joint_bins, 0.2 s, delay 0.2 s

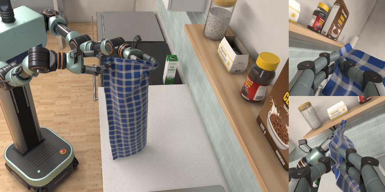R joints 92 1 44 54 -74 79, 776 -63 1552, 61 77 -18, 67 -62 -40, 0, tips 0 -8 146, 12 6 148, -12 6 148. L joints 85 -12 38 3 -23 110, 891 67 1531, 96 -22 17, -27 -88 40, 0, tips 0 8 146, 12 -3 148, -12 -4 146. Torso joints 794. Camera 1348 -702 2194, -38 62 -68, 80 59 9

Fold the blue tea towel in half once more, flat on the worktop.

126 126 132 125 127 124 0 128 128 128 128 128 128 128 128 128 123 127 137 114 124 138 0 128 128 128 128 128 128 128 128 128 128
